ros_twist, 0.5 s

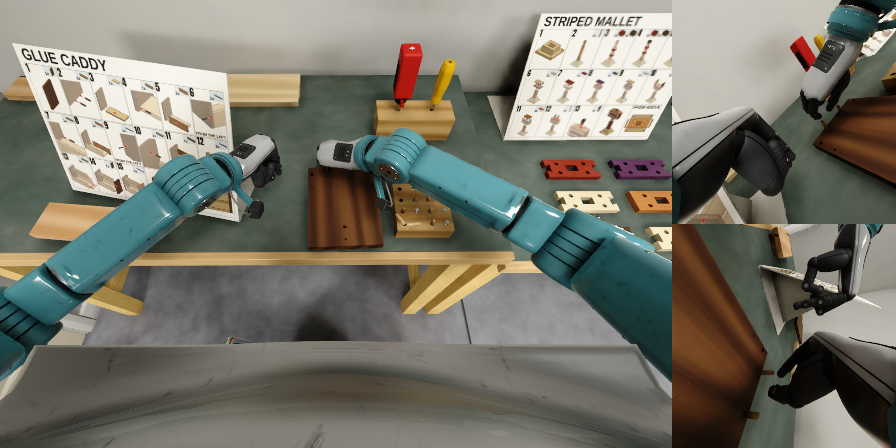R 562 1 863, 59 0 -81, 18 98 13, 7, tips 15 31 125, 15 62 125, 7 44 74. L 507 125 894, 28 -19 -94, -89 31 -33, 0, tips 21 -44 80, 18 -47 124, 6 -43 75. Base. Head 0 62. Camera 119 0 1384, 47 0 -88, 0 -100 0

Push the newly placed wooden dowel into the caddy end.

right_twist: {linear: {x: -0.018, y: -0.100, z: 0.023}, angular: {x: -0.13, y: -0.05, z: 0.00}}
right_gripper: {position: 0.007}
right_thumb: {thumb_x: 0.000, thumb_y: 0.000, thumb_z: 0.000}
right_index: {index_x: 0.000, index_y: 0.000, index_z: 0.000}
right_middle: {middle_x: 0.000, middle_y: 0.000, middle_z: 0.000}
left_twist: {linear: {x: 0.027, y: -0.050, z: -0.005}, angular: {x: 0.00, y: 0.00, z: 0.00}}
left_gripper: {position: 0.000}
left_thumb: {thumb_x: 0.000, thumb_y: 0.000, thumb_z: 0.000}
left_index: {index_x: 0.000, index_y: 0.000, index_z: 0.000}
left_middle: {middle_x: 0.000, middle_y: 0.000, middle_z: 0.000}
cmd_vel: {linear: {x: 0.000, y: 0.000}, angular: {z: 0.000}}
head: {pan: 0.00, tilt: 0.00}
